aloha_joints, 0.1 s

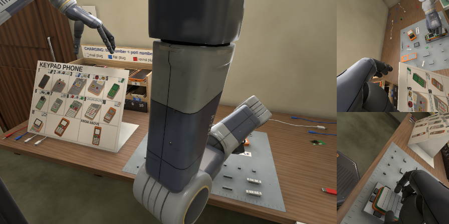R joints 16 -4 9 91 35 -102 -111, 305 -211 849, 0 0 -100, 2 100 0, 25, tips 17 20 107, 17 73 108, 6 45 65, -10 42 57, -22 41 52. L joints 62 61 -63 107 86 -90 -29, 429 196 1153, 0 0 -100, -42 91 0, 96, tips 15 12 123, 21 -106 124, 4 -106 125, -13 -107 122, -28 -104 102. Torso joints 730. Base. Camera -141 -245 1294, 83 25 -49, 29 -96 1
[1.087, 1.059, -1.092, 1.860, 1.495, -1.569, -0.511, 1.00, 0.015, 0.012, 0.123, 0.021, -0.106, 0.124, 0.004, -0.106, 0.125, -0.013, -0.107, 0.122, -0.028, -0.104, 0.102, 0.288, -0.061, 0.154, 1.580, 0.604, -1.777, -1.944, 0.26, 0.017, 0.020, 0.107, 0.017, 0.073, 0.108, 0.006, 0.045, 0.065, -0.010, 0.042, 0.057, -0.022, 0.041, 0.052, 0.730, 0.000, 0.000, 0.000]

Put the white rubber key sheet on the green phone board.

[1.087, 1.059, -1.092, 1.861, 1.495, -1.569, -0.510, 1.00, 0.015, 0.012, 0.123, 0.021, -0.106, 0.124, 0.004, -0.106, 0.125, -0.013, -0.107, 0.122, -0.028, -0.104, 0.102, 0.289, -0.062, 0.155, 1.569, 0.604, -1.765, -1.944, 0.10, 0.016, 0.023, 0.106, 0.017, 0.068, 0.107, 0.006, 0.045, 0.065, -0.010, 0.041, 0.057, -0.021, 0.041, 0.053, 0.730, 0.000, 0.000, 0.000]
